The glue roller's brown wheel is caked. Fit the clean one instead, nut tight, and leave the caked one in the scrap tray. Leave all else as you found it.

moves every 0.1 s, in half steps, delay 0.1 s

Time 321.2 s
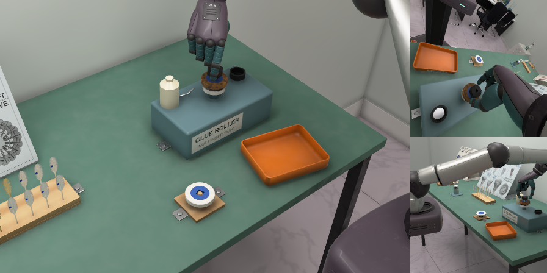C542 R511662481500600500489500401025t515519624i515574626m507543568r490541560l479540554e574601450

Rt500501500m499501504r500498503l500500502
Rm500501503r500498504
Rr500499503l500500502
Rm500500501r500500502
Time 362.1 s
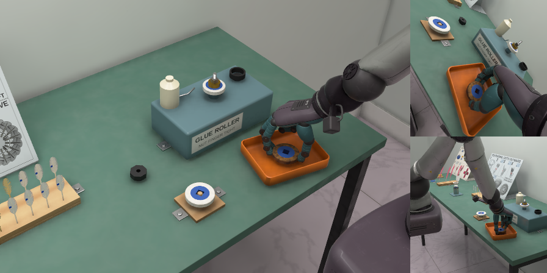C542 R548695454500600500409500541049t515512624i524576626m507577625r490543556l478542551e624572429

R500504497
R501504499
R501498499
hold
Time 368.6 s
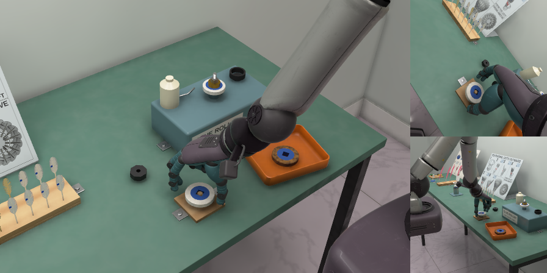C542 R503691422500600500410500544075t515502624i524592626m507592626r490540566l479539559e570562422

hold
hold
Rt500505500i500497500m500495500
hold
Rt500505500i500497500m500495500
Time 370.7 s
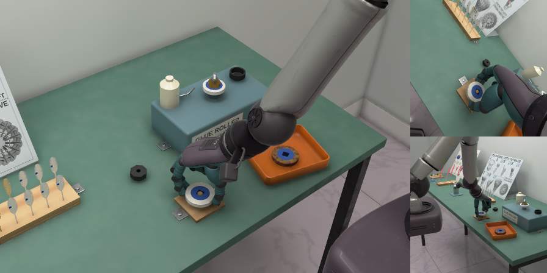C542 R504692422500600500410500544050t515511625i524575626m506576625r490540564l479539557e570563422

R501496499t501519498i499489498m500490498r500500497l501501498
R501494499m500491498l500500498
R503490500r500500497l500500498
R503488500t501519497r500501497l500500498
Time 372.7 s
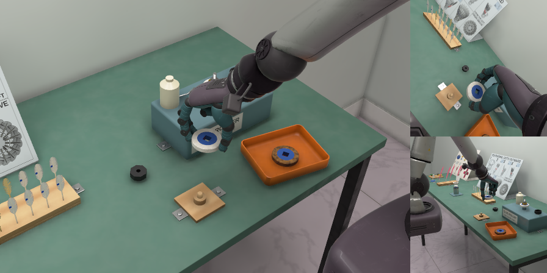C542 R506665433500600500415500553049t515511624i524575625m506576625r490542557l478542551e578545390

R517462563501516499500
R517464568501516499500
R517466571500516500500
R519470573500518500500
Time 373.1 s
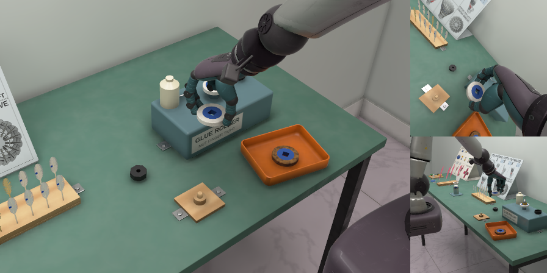C542 R508658445500600500420500560049t515511624i524575625m506576625r490542557l478542551e576545386

R519478575500518500500
R514484574500516500500
R513490573501514501500
R510496570501514501500
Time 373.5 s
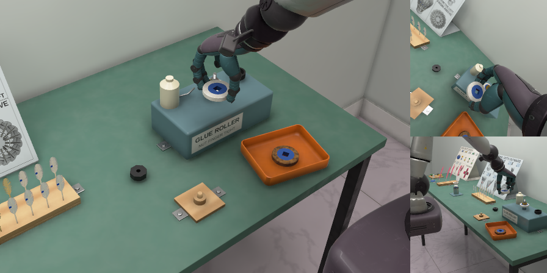C542 R511655458500600500427500568049t515511624i524575625m506576625r490542557l478542551e573546389

R508500566501514501500
R505504563500512500500
R502506561500510500500
R502508558501510499500e466518526
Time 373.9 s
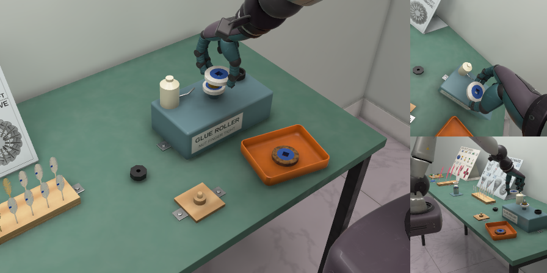C542 R512656469500600500432500573049t515511624i524575625m506576625r490542557l478542551e569548394

R500510554503510500500
R497510548501508501500
R497512543501508501500
R499510537500506500500
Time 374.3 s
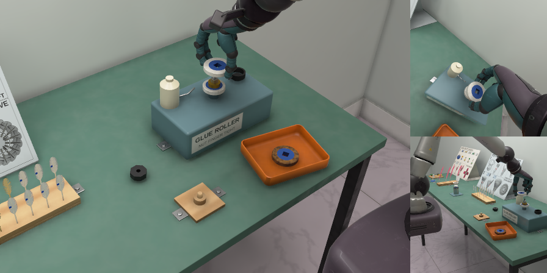C542 R511658479500600500436500577049t515511624i524575625m506576625r490542557l478542551e564552399

R500508524
hold
hold
hold
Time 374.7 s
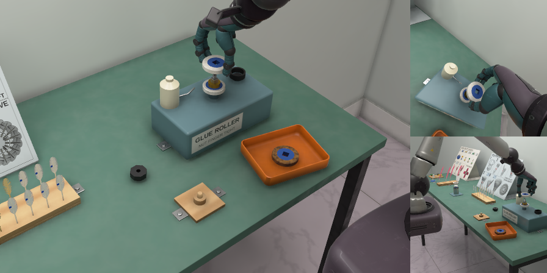C542 R511659482500600500437500578049t515511624i524575625m506576625r490542557l478542551e563553401

hold
R501500499
R501504499
R500508497500502500500
R501510499
R501510499
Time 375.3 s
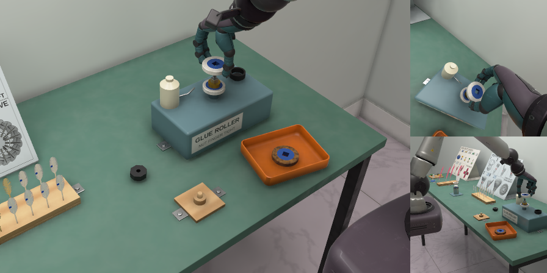C542 R510660481500600500438500578049t515511624i524575625m506576625r490542557l478542551e562553401

R503510500
R503510500t502519497i498490498m500492498r500501499
R503510500
R503512500
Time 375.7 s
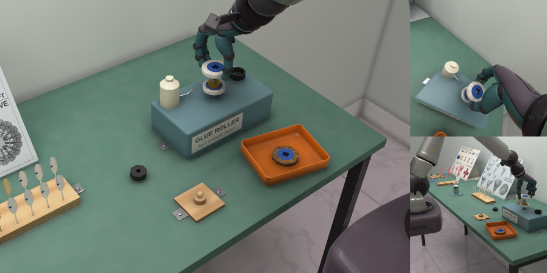C542 R510662482500600500438500578049t515511624i524575625m506576625r490543556l478542551e562554402

R504512498
R503510500
R501508499
hold
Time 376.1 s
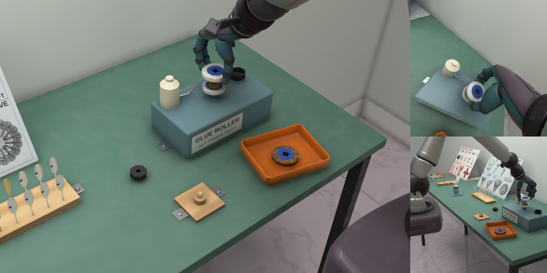C542 R511665482500600500438500578049t515511624i523575625m506576625r490543556l478542551e562555404

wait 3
R503500500
hold
R501502499
R501502499
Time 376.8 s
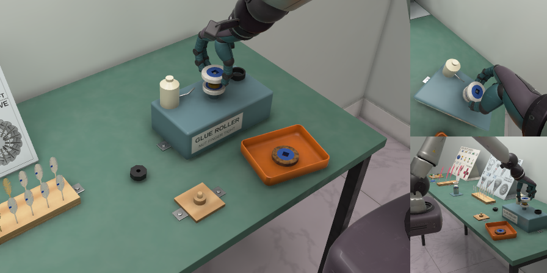C542 R510665482500600500438500578049t515511624i523575625m506576625r490543556l478542551e562555404

R501504499
R501504499
R501504499
hold
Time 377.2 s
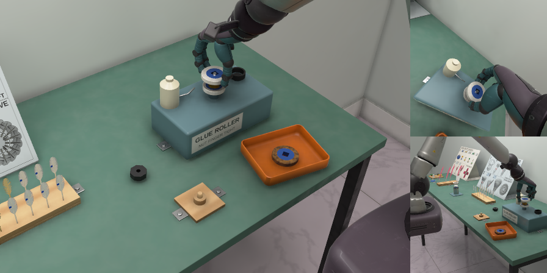C542 R510666481500600500438500578049t515511624i523575625m506576625r490543556l478542551e562555405

R501502499
R501502499
R503504500
hold
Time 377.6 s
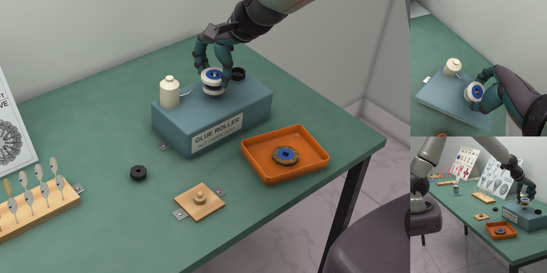C542 R510667481500600500438500578049t515511624i523575625m506576625r490543556l478542551e562555405

R504504498t500519498m501492499
hold
R503502500
R503502500
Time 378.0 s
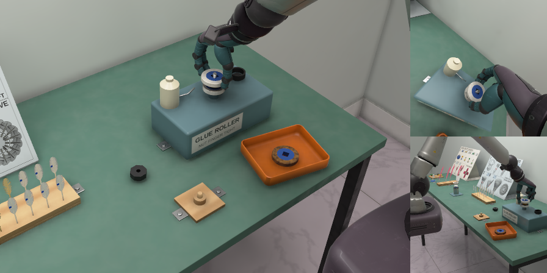C542 R510668481500600500438500578049t514512624i524575625m507576626r490543556l478542551e562556406

R503504500
hold
R503504500
hold
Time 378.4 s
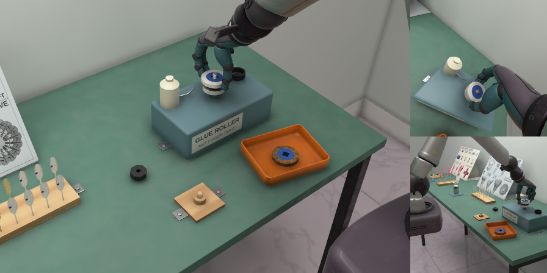C542 R510668481500600500438500578049t514511624i524575625m507576626r490543556l478542551e562556406

R501502499
R501502499t502519498
hold
R503504500
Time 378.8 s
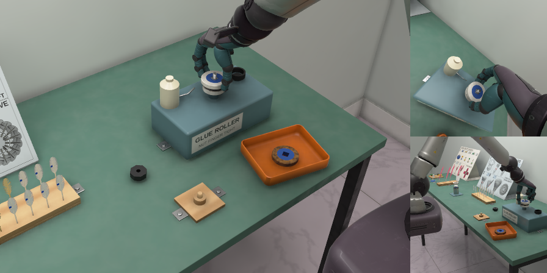C542 R510669482500600500438500578049t514511624i524575625m507576626r490543556l478542551e562556407

hold
hold
R501498499
hold
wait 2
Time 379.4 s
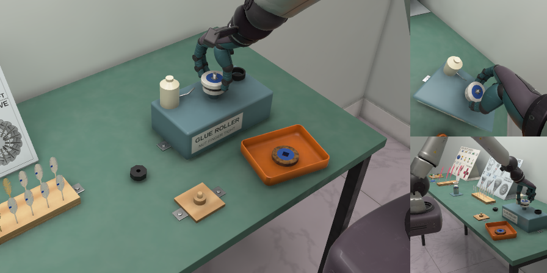C542 R510669482500600500438500578049t514511624i524575625m507576626r490543556l478542551e562556407

Rt503519498m499492498
hold
Rt501510499i499495499m500496499
Rt499500500i501500500m501500500
Rt499498500i500502500m501502500
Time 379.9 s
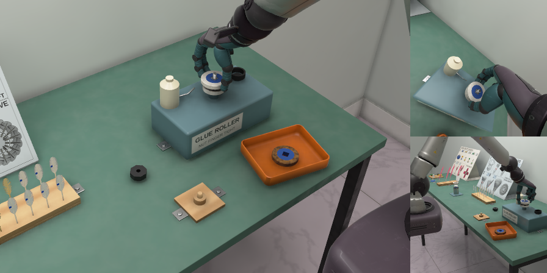C542 R510669481500600500438500578050t515511624i523575625m506576626r490543556l478542551e562556407

Rt499496500i500504500m501504500
Rt500491500i499513500m500513500r500499502l500499501
Rt500490500i500514500m500514500r500497503l500500503
Rt500496500m499510500r500498506l500499503
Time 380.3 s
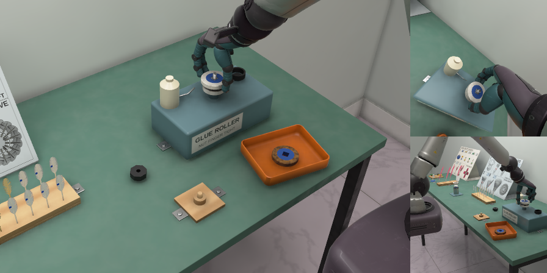C542 R510669481500600500438500578066t514504624i523584626m507585626r490542557l478541552e562556407

Rr500499504l501498506
hold
Rt500502500r500500502l500500503
R504496498r500500502l500500502
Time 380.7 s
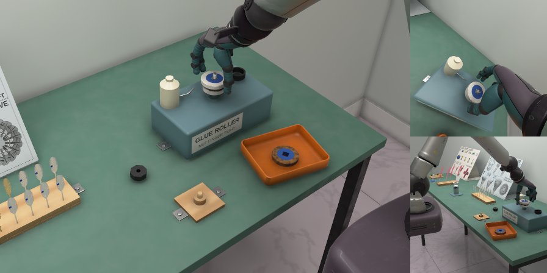C542 R510669481500600500438500578074t515502624i524591625m506591626r490541562l479539558e562556407

R503494500r500500502
R503486500r500500502
R501476499m500500499r500500502
R501464499r500500502
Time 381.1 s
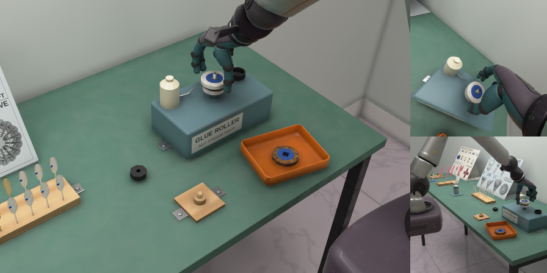C542 R510668481500600500438500578073t515503624i524591625m506591626r490540564l479539559e562555405

R503454500
R501458501
R501472501
hold
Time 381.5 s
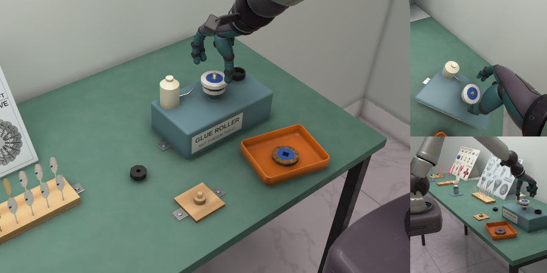C542 R510661482500600500438500578073t515503624i524591625m506591625r490540566l479539559e562553401

hold
hold
R502486491499500501500
R499474483
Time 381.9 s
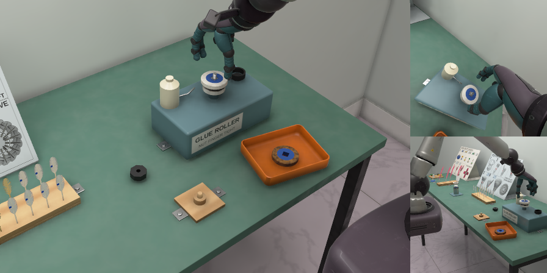C542 R510660481500600500438500578073t515503624i524591625m506591625r490540566l479539559e562553401

R496464475
R490466469
R485474465
R481484461
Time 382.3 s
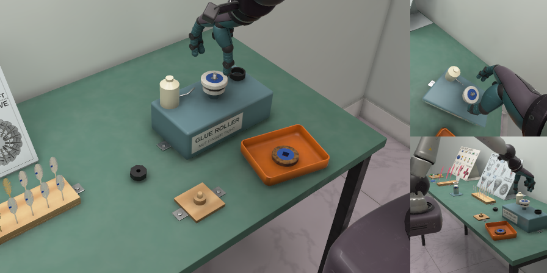C542 R508654477499600500438500578073t515503624i524591625m506591625r490540566l479539559e563551395

R475490453
R470492447500498500500
R460494440
R457496437
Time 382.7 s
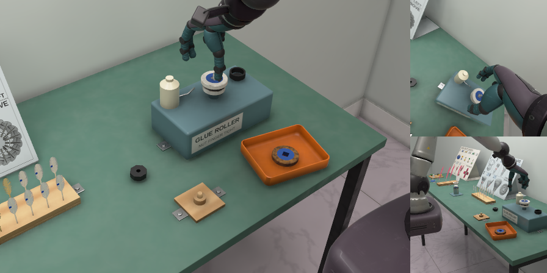C542 R503653468499600500437500578073t515503624i524591625m506591625r490540566l479539559e561550388

R452496439
R451498441
R450506442
R448514441
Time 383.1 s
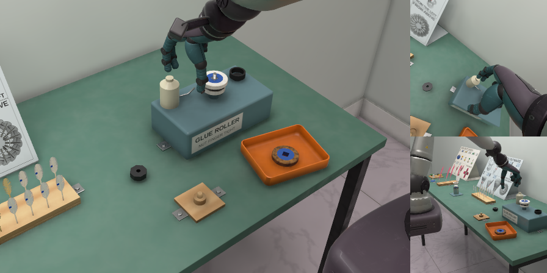C542 R494653458500600500437500578073t515503624i524591625m506591625r490540566l479539559e557550381

R445524441
R445532441
R447540445
R452546449
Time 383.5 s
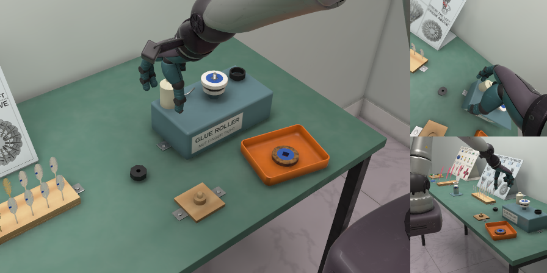C542 R484658448500600500437500578073t515503624i524591625m506591625r490540566l479539559e549554374

R459550456
R468552464
R477552474
R482552484
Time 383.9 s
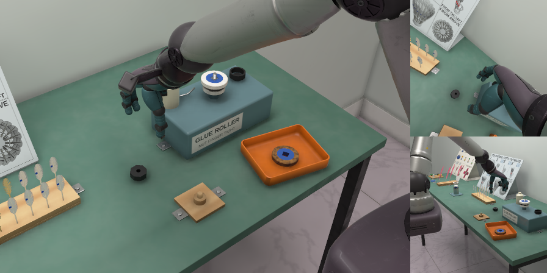C542 R477667441500600500437500578073t515503624i524591625m506591625r490540566l479539559e542559371

R488552489
R491554492
R494554492
R497552495
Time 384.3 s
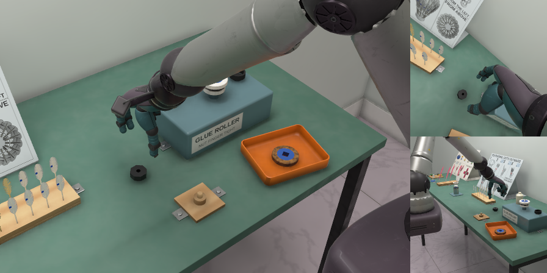C542 R475677439500600500437500578073t515503624i524591625m506591625r490540566l479539559e536563373

R498548496
R500542497
R500528497
hold
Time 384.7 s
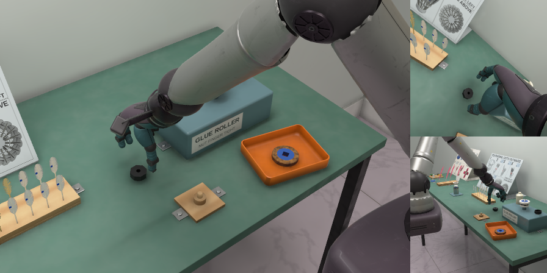C542 R474685439500600500437500578073t515503624i524591625m506591625r490540566l479539559e532567376

hold
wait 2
Rt501498500i499502500m500494499
Rt500494500i496507500m499475491
Rt500489500i493512500m499461473
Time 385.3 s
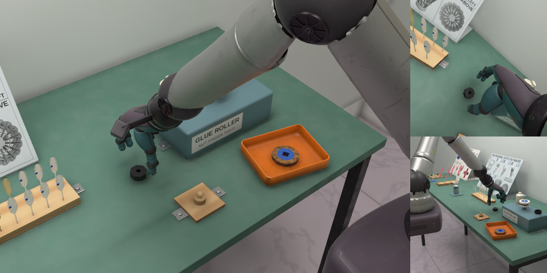C542 R474685439500600500437500578073t515503624i524591625m506590625r490540566l479539559e532567376

Rt500487499i493512499m500462460
Ri496507498m499479463
Ri498504499m500492480
Ri498501500m501498490
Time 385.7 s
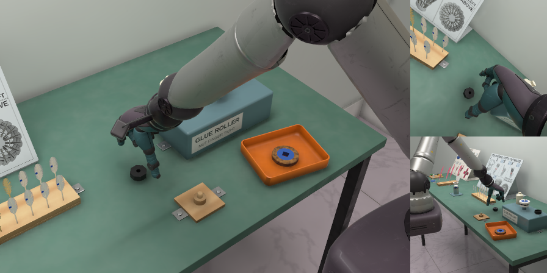C542 R474685439500600500437500578071t515489623i516604625m505545581r490540566l479539559e532567376

Rm501499495
hold
hold
hold
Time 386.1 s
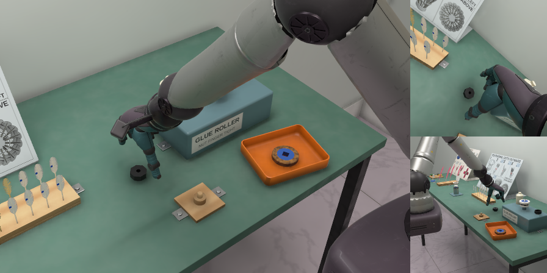C542 R474685439500600500437500578071t515488623i515604624m506544574r490540566l479539559e532567376

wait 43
Rt500502501i500499501
R501502499t500516501i500488501
R501508499
R501514499t500512500i500487500
R501518501i500489500
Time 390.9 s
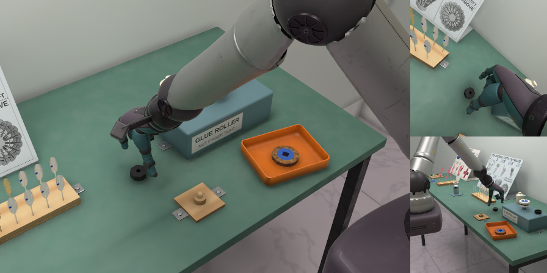C542 R474687439500600500437500578048t515504626i515591625m506544574r490540566l479539559e531568376

R501522501t500503498i500488500
R501522499t500511500i500489500
R501524499t500513500i500495500
R503522500t500502500
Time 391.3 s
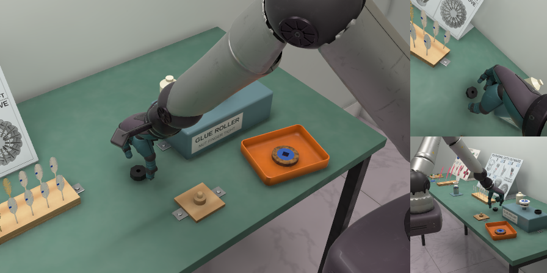C542 R474691439500600500437500578033t515513624i515578625m506544574r490540566l479539559e529570378

R504520501t501505499i501492499m500500499r500500499l500500499
R503516500t500502500i500499500m499500500r499500500l500500501
R503510497501500499500t500504500r500500501
Rr500500501
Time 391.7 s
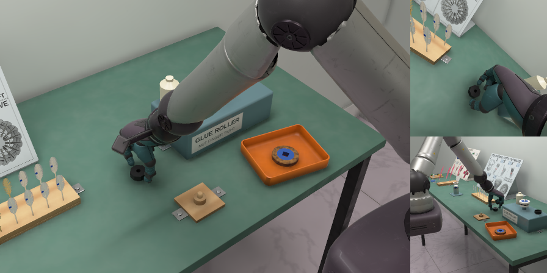C542 R474694439500600500437500578028t515516624i515575625m506544574r490540566l478539560e528572379

hold
R503498500m501500500
hold
hold
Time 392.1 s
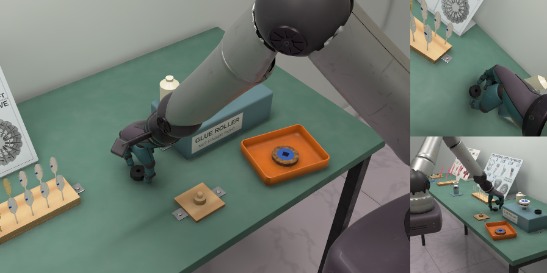C542 R474694439500600500437500578028t515517624i515577625m506544574r490540566l478539560e528572378

hold
R501498499
R500498497
hold
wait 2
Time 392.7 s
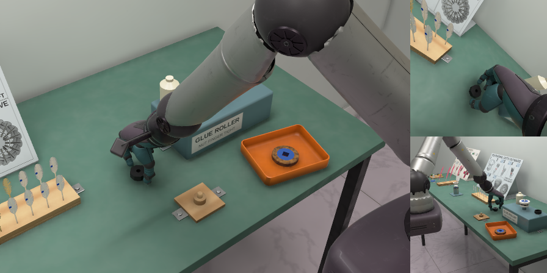C542 R474694438500600500437500578028t515517624i515577625m507544574r490540566l478539560e527572378

Rt500505500i500495500
hold
Ri500495500
Rt500504500i500495500
Ri500495500
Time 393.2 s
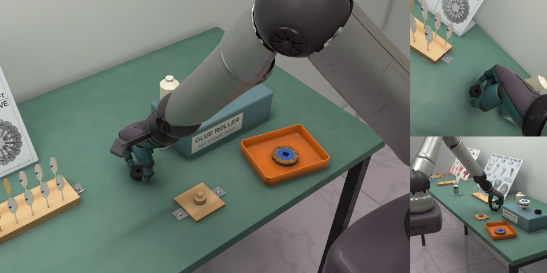C542 R474694438500600500437500578021t515521624i515572625m507544574r490540566l478539560e527572378

Rt500504500i500495500
Rt500499500i500499500
Rt501506499i501493499m500500499r500500499l501500499
Rt501513497i502487496m500500497r500500497l501500497
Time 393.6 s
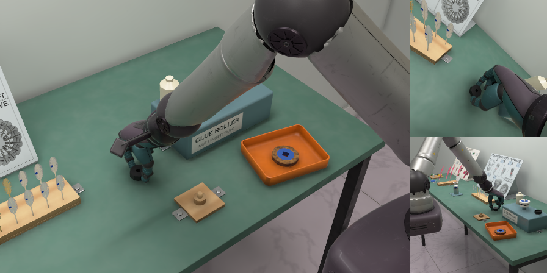C542 R474694438500600500437500578018t515523624i515568626m507544574r490540566l479539560e527572378

Rt501518496i502483495
Rm500500497r500500497l501500497
Rt502518495i502484495m500500497r500500497l501500497
Rm500500497r500500497
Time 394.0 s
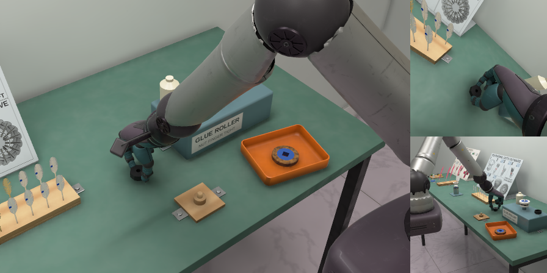C542 R474694438500600500437500578016t515524624i515567625m507544570r490540562l479539556e527572378

Rm500500497r500500497l500500498
Rt501517496m500500497r500500497l500500498
hold
Rm500500497r500501497l500501498
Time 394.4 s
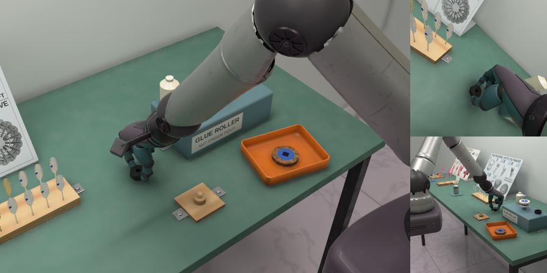C542 R474694438500600500437500578016t515524624i515567625m507544567r490540559l479539553e527572378

hold
hold
R501494499m500501498r499501499l500501499
R501490499
R501484499
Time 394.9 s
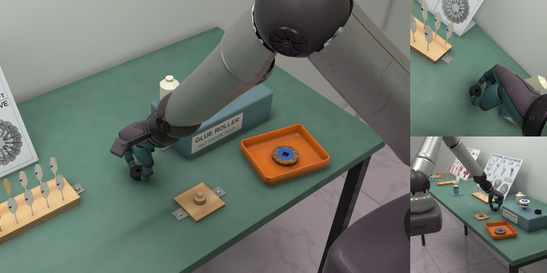C542 R474694438500600500437500578016t515524624i515567625m507545564r490541557l479541552e528572377

R501478499r500502499l500501499
R501470499
R501460499
R503456500499498501500
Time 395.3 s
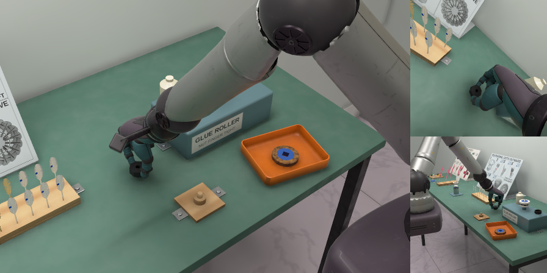C542 R474690438500600500437500578017t515524624i515567625m507545563r490543556l478542551e529570376

R503456503499494501500
R504454501500490500500
R506450502500488500500
R509444502501486501500
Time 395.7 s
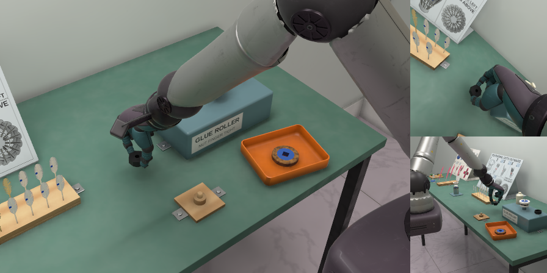C542 R474683439500600500434500576017t515524624i515567625m507545563r490543556l478542551e535564377

R510440506499486501500
R516440509499484501500
R518440510500484500500
R521442513500482500500
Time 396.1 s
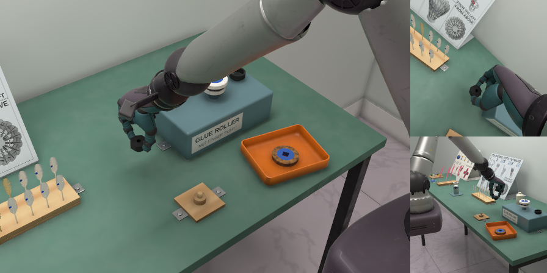C542 R476673440499600500428500569017t515524624i515567625m507545563r490543556l478542551e544557381

R521444513500482500500
R525446523500480500500
R533446529500480500500
R541444539500478500500e571476544
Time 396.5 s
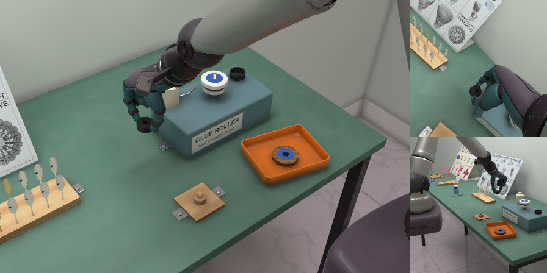C542 R479664443500600500421500561017t515524624i515567625m507545563r490543556l478542551e555552388

R548446542499478501500
R551450548499478501500
R553456552499478501500
R553464555500478500500
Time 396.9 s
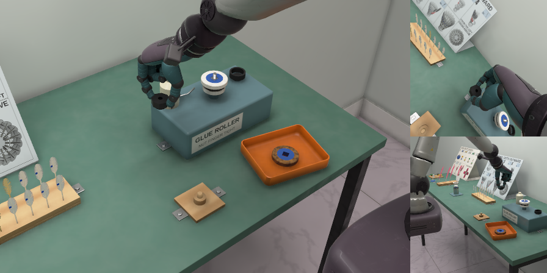C542 R487655450500600500413500550017t515524624i515567625m507545563r490543556l478542551e568549396

R553472555500478500500
R551484554500478500500t502518496
R551494554499476501500
R549500557499476501500
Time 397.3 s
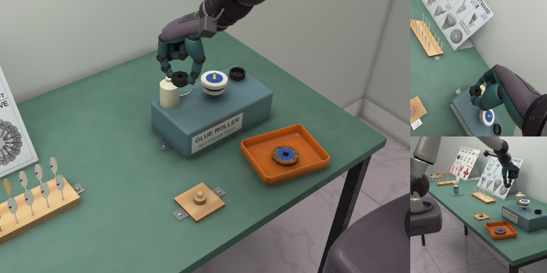C542 R496651460500600500407500538016t515524624i515567625m507545563r490543556l478542551e576550403

R549502559500476500500
R545502558500478500500
R543504554500478500500
R538504550500480500500
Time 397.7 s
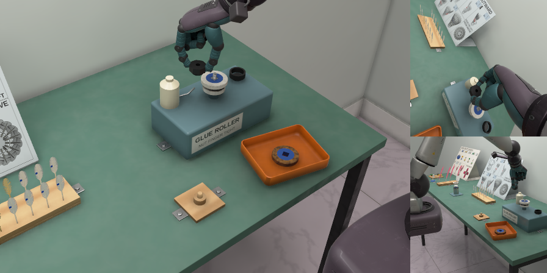C542 R504651470500600500403500524016t515524624i515567625m507545563r490543556l478542551e581553412

R534508543500482500500
R528514535500486500500
R521522527500488500500
R514530520501490501500
